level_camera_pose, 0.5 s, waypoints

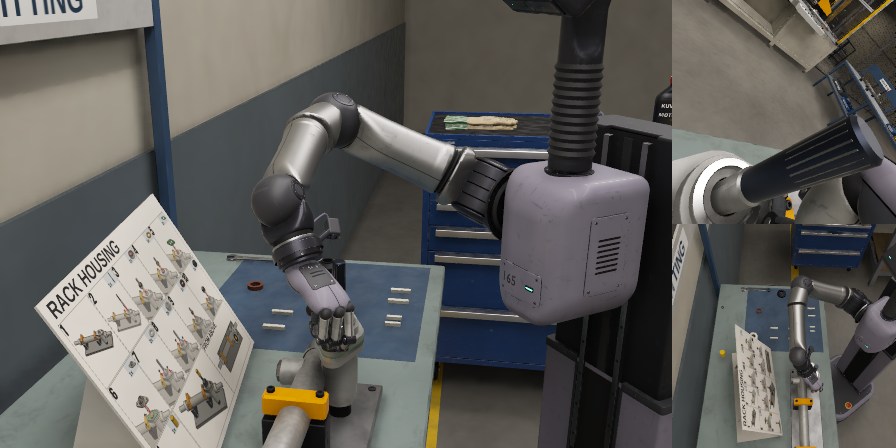R -9 435 807, 0 100 0, 59 0 -81, 0, tips 14 29 90, 16 46 91, 6 38 53, -9 36 47. Base. Camera 572, 0 31 95, 100 1 0
R498609452500600500559500419000t500500500i500500500m500500500r500500500 B500500500

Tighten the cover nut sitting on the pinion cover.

R498609452500600500559500419018t500490500i498517499m500500505r500498506
